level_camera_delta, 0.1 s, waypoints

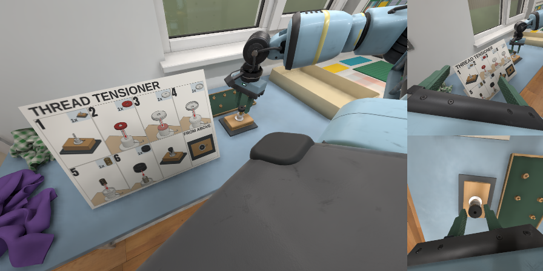R 154 343 438, 1 100 -1, -67 1 74, 39. L -294 93 30, 17 28 94, 88 38 -28, 110. Base. Head -42 50. Camera 1201, 0 77 64, 100 0 0

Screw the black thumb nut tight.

R500500500499397501500 L500500500 B500500500 E505501
